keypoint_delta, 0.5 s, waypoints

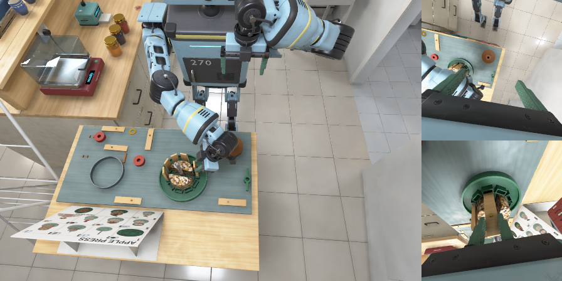R -91 898 343, -53 85 -4, 9 1 -100, 27. L 79 572 545, 0 100 0, 100 0 -8, 110. Base. Camera 1051, -4 89 45, 100 4 0

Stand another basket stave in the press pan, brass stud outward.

R500506502502499473497498526 L500500500 B500500500
